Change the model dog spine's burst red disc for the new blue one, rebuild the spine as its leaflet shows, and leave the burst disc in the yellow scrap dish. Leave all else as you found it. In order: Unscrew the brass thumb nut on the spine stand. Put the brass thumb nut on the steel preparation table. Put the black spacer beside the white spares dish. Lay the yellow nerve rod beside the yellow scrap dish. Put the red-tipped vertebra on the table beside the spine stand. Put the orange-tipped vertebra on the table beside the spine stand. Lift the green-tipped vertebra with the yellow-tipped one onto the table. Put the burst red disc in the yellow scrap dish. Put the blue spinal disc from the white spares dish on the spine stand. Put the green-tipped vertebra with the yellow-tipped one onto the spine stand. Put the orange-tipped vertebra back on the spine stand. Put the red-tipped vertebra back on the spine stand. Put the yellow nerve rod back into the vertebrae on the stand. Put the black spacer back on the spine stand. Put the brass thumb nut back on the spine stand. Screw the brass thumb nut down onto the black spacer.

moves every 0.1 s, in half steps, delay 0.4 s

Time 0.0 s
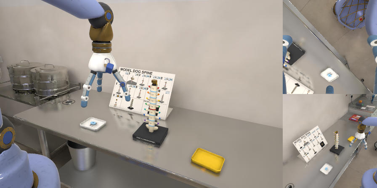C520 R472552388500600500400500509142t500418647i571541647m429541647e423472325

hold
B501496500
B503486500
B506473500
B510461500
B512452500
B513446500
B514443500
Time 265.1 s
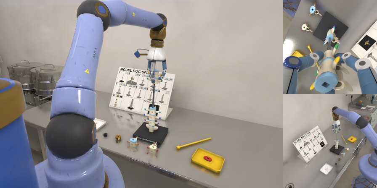C520 R519553449500600498535502594023t500479648i513511647m484510648e466490390

hold
R502502501
R501504503
R499506502
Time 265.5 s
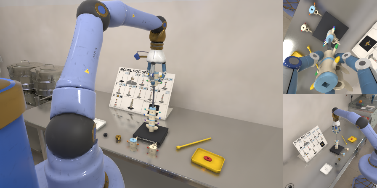C520 R519555449500600498535502594023t500479648i513511647m484510648e466490390

R500506500
R500506500
R502506501
R500508500
R500510500
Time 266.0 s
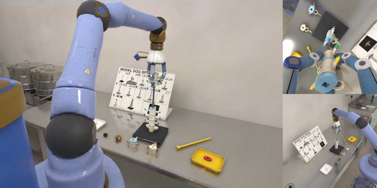C520 R519556450500600498535502594023t500479648i513511647m484510648e466490390

R500510500t500500498
R500508500t500498498
Rt500498498
R500500500t500502497
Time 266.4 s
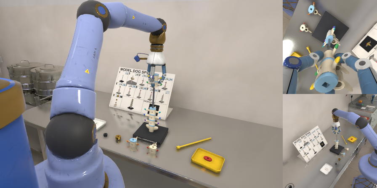C520 R519557450500600498535502594023t500478648i513511647m484510648e466490390

Rt500506498m508497497
Rt500507499i493498497
hold
R499502497t500504501
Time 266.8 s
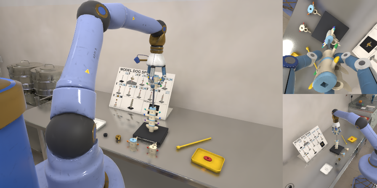C520 R519559450500600499535501594024t500475646i513510647m483508648e466490391

R499506497t500504501m506497497
R499508497t500505500
R499510497t500507498m507496497
R501512498t500507496i494496497
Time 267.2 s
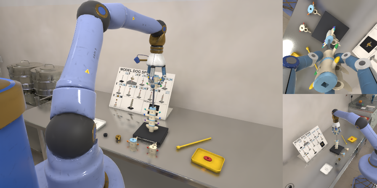C520 R519559450500600498535502594023t500477647i513511647m484509648e466490391

R500514500t500505497i495496498m507495497
R500514500
R500514500
R500514500
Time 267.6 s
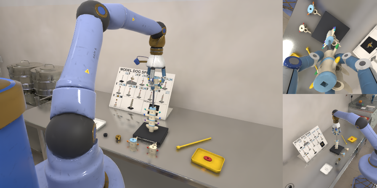C520 R519561449500600498535502594023t500479648i513512647m483510648e465490390

R500514500
hold
hold
hold
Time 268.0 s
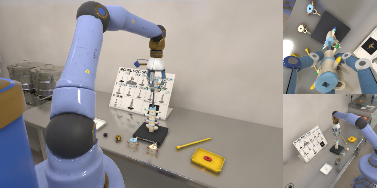C520 R519564449500600498535502594023t500478647i513512648m483510648e465491391

R500502500
R500506500
R500512500
R500516500
R500518500
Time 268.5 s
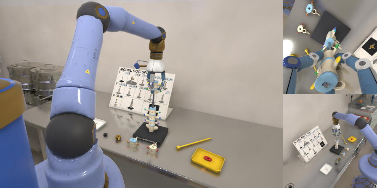C520 R519565449500600498535502594023t500478647i513512648m483510648e465491391

R501518498e495506507
R501516498
R500514500
R500512500
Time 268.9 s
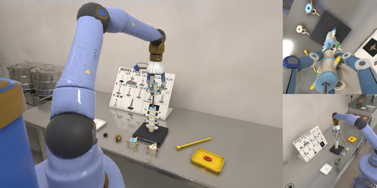C520 R519568449500600498535502594023t500478647i513511648m483510648e465492392

R499510502
R499506502
R500504500
hold
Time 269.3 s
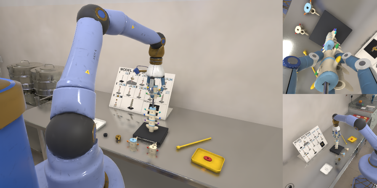C520 R519572449500600498535502594023t500478647i513512648m483510648e465493393

hold
hold
Rt500495499
Rt500491502
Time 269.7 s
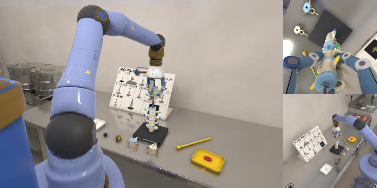C520 R519573449500600498535502594023t500478647i513511648m483510648e465493394

Rt500490502
Rt500489502m507497497
Rt500491501
Rt500492500
Rt500493500i494498498
